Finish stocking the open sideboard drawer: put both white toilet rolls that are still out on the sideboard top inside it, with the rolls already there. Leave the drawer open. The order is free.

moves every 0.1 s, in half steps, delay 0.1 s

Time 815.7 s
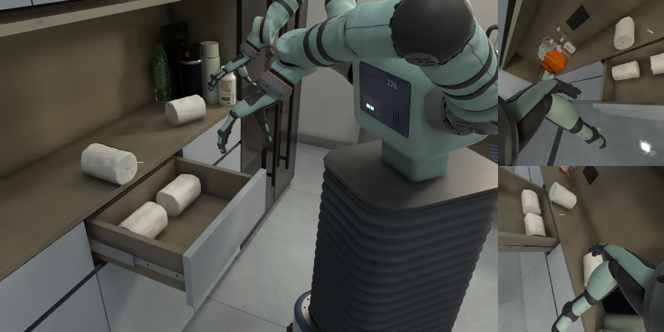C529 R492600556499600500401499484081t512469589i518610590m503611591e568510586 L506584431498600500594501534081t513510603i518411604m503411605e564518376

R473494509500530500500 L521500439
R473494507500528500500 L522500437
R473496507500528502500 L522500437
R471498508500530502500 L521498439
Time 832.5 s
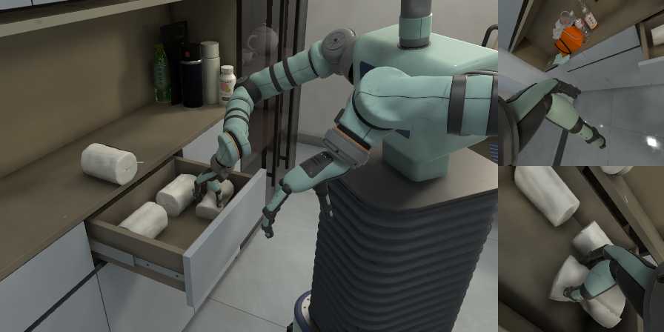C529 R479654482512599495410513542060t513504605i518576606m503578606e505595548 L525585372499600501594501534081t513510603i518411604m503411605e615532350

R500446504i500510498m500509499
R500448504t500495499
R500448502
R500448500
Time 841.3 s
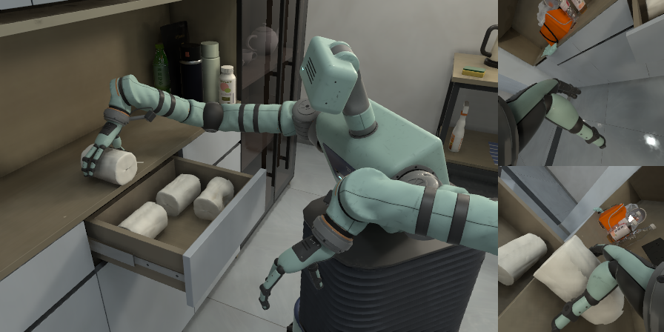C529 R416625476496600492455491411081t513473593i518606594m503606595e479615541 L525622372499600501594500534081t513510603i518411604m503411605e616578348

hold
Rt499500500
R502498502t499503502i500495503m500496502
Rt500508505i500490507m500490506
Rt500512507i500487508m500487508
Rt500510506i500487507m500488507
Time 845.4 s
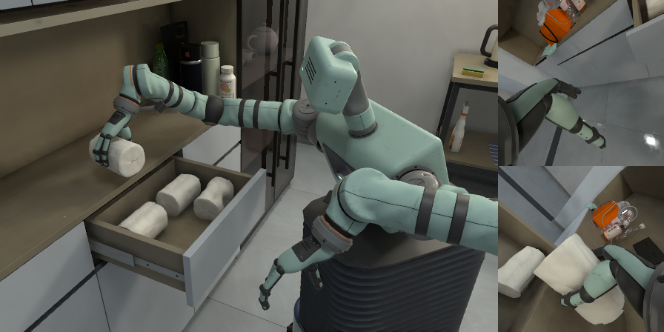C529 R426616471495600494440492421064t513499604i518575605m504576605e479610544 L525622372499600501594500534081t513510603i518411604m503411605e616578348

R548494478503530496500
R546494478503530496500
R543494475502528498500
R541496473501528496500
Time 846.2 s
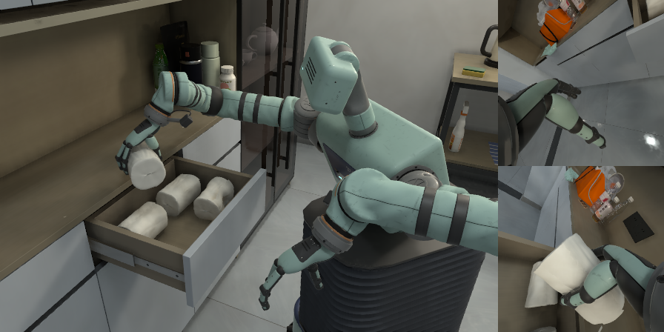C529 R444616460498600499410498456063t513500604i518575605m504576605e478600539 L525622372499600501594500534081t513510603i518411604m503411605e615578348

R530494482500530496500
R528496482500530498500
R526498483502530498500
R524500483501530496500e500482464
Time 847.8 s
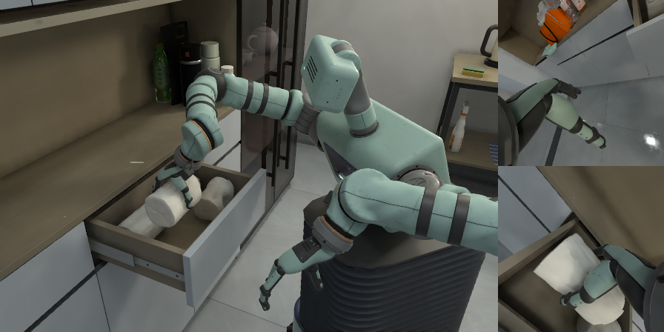C529 R463635445508600496410509542063t513500604i518575605m504576606e481582512 L526622372499600501594500534081t513510603i518411604m503411605e615577348

R500560500
R500542502
R502526502500500500500
R502512502
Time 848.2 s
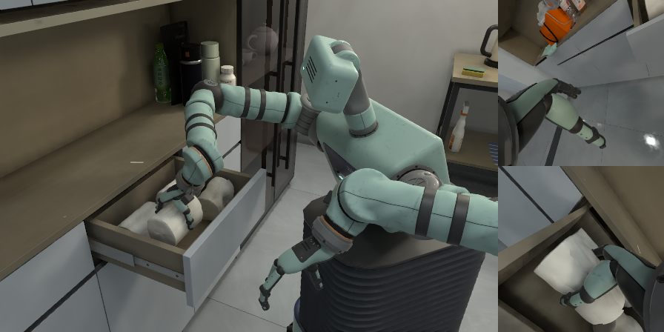C529 R463646445508600496410509542063t513500604i518575605m504576606e479589511 L525622372499600501594500534081t513510603i518411604m503411605e616577348

hold
hold
hold
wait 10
R500506504
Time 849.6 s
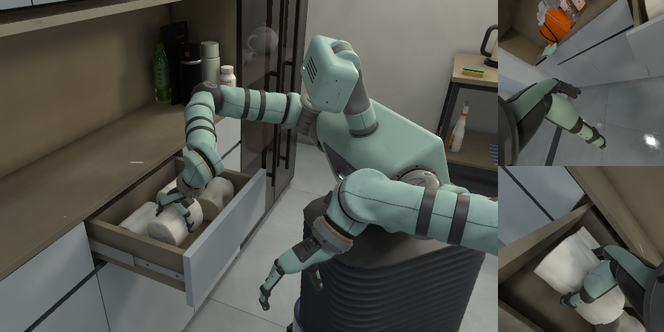C529 R463647445508600496410509542063t513500604i518575605m504576606e479589511 L526622372499600501594500534081t513510603i518411604m503411605e615577348

R500518504
R501528506
R503534506
R504532503
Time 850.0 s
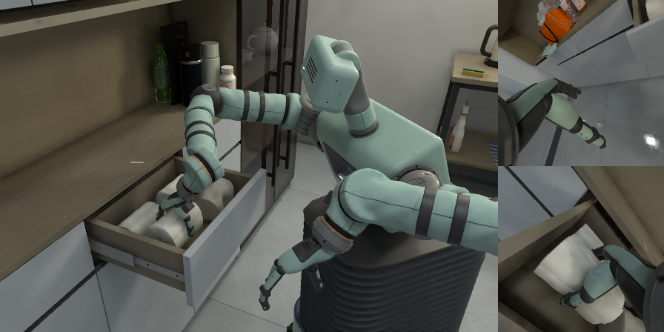C529 R463652446508600496410509542063t513500604i518575605m504576606e478593511 L525622372499600501594500534081t513510603i518411604m503411605e615577348

R502526502e496534499
R502522502
R502514504
R502504504
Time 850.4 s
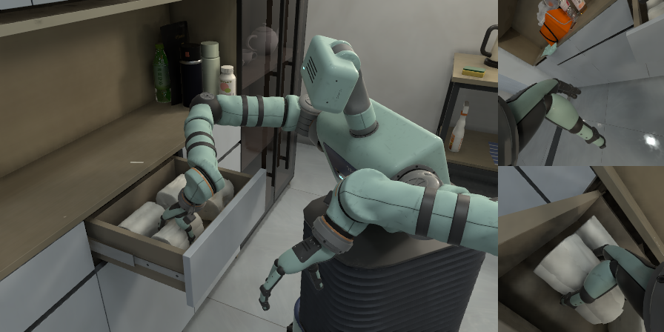C529 R463659446509600496410509542063t513500604i518575605m504576606e478598511 L525622372499600501594500534081t513510603i518411604m503411605e615577348

hold
R500496502
hold
hold
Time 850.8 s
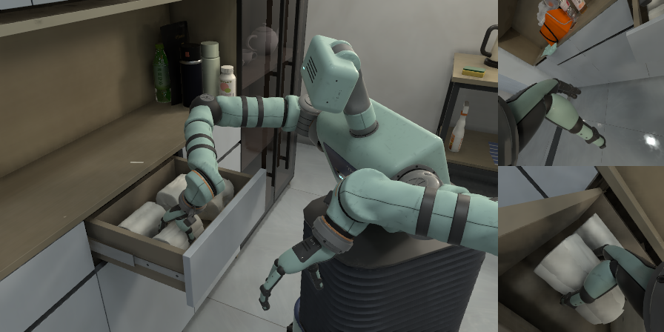C529 R463659446508600496410509542063t513500604i518575605m504576606e478598511 L525622372499600501594500534081t513510603i518411604m503411605e615577348

hold
Rt500498500i500503500m500503500
Rt500492499i500511499m500511499
Rt500488498i500515498m500516498
Rt500489497i500513497m500514498
Rt501491498i500509498m500508499
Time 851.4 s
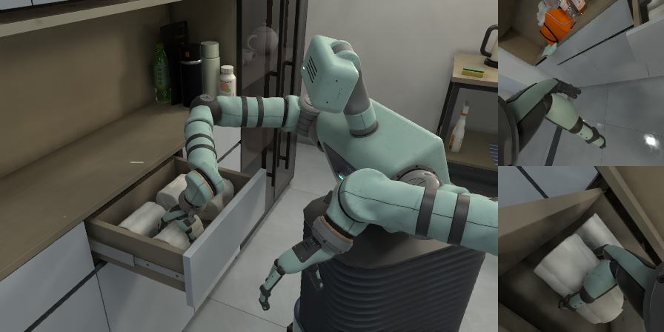C529 R463659446508600496410509542081t512490603i518588604m503588605e478598511 L526622372499600501594500534081t513510603i518411604m503411605e615577348

Rt500496499i500503499
Rt501500500
Rt500502501
Rt500503500m500499500
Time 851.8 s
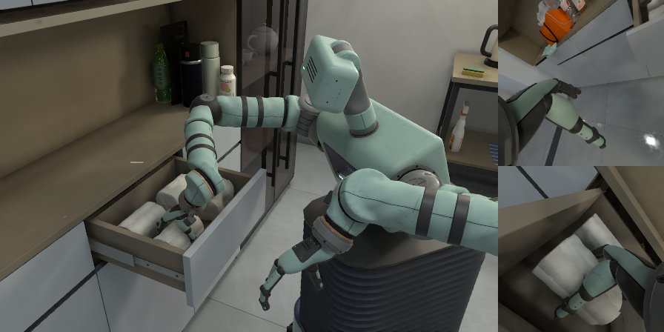C529 R463659446508600496410509542081t513485601i518593602m503593604e478598511 L526622372499600501594500534081t513510603i518411604m503411605e615577348

hold
R500494502
R500480502
R500462504
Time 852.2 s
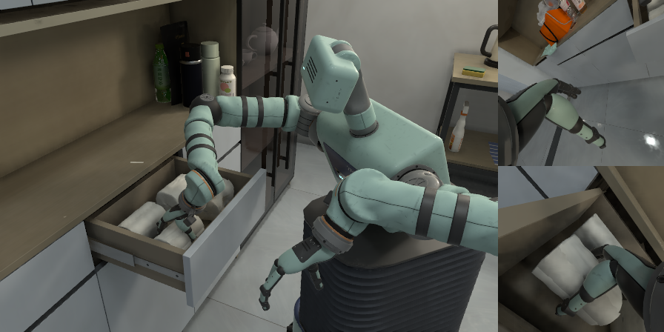C529 R463659446508600496410509542081t513487601i518593602m503593604e478597511 L525622372499600501594500534081t513510603i518411604m503411605e615577348

R500444504t500499500
R500432502
R500426504498500500500
R503422506
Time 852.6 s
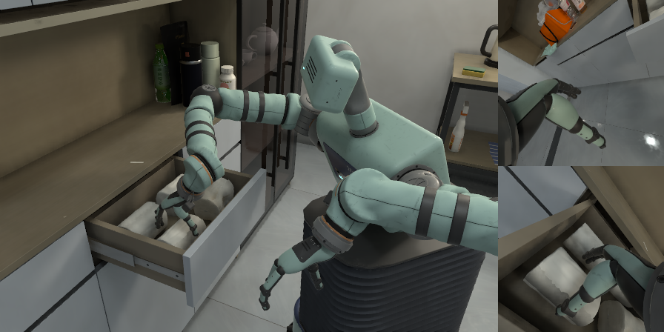C529 R462644446508600495410509542081t513487601i518593602m503592604e479588513 L526622372499600501594500534081t513510603i518411604m503411605e615577348

R507422505500498500500
R507424507502496500500e511464505
R509424509502494502500
R513426508500492504500e517450510
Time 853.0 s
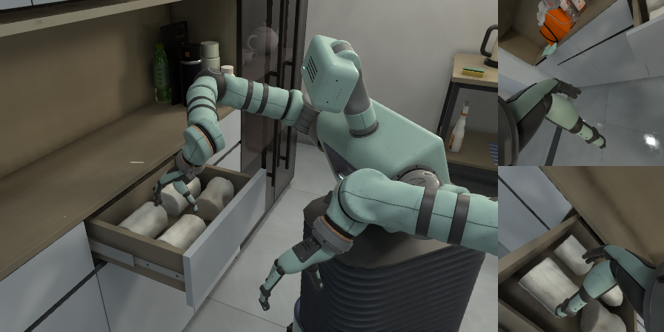C529 R464630447508600496409509540081t513486601i518593602m503592604e482577515 L525622372499600501594500534081t513510603i518411604m503411605e615577348

R517430508500488504500 Le494506499
R521430505500486504500
R519442506502486502500
R519446506502488504500
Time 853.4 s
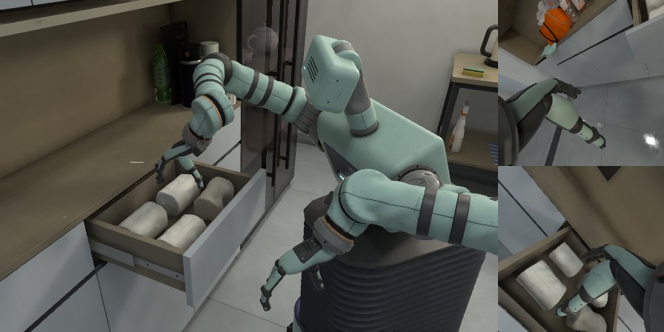C529 R467615448505600497405506532081t513486601i518593602m503592604e486569518 L525622372499600501594500534081t513510603i518411604m503411605e616577348

R519462506502492502500
R515472504500494502500
R506484503
hold
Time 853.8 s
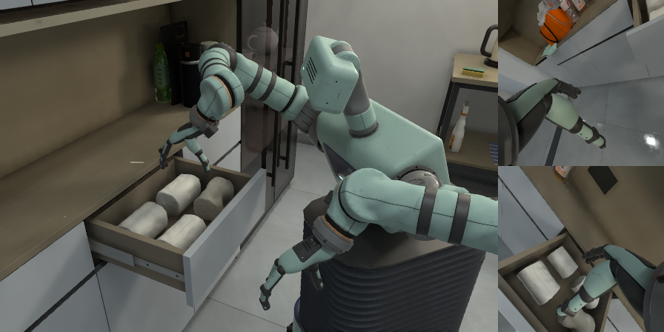C529 R470607449503600498403504526081t513486601i518593602m503592604e488565519 L526622372499600501594500534081t513510603i518411604m503411605e616577348

hold
hold
hold
hold
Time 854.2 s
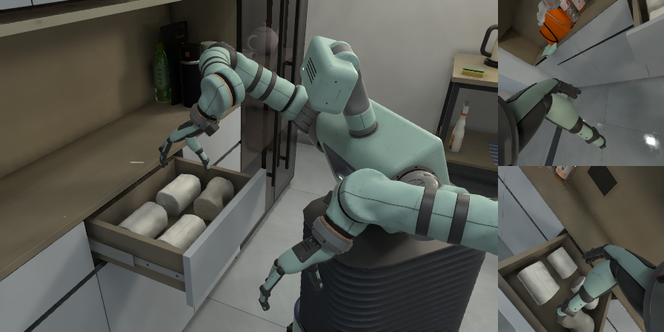C529 R470607449504600498403504526081t513486601i518593602m503592604e488565519 L526622372499600501594500534081t513510603i518411604m503411605e616577349

hold
hold
hold
hold
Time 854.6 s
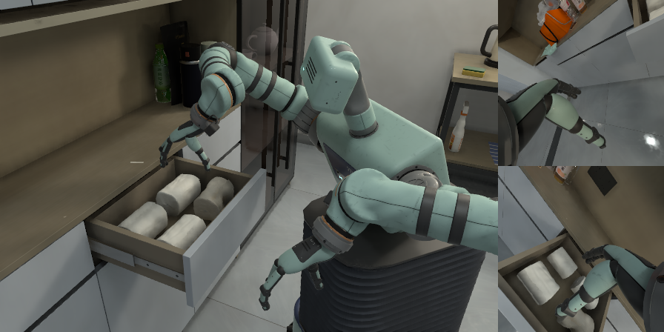C529 R470607449504600498403504526081t513486601i518593602m503592604e488565519 L526622372499600501594500534081t513510603i518411604m503411605e616577348

hold
hold
hold
hold
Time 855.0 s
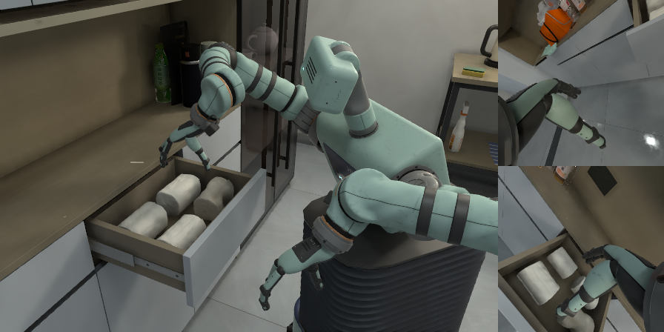C529 R470607449504600498403504526081t513486601i518593602m503592604e488565519 L526622372499600501594500534081t513510603i518411604m503411605e616577348

done
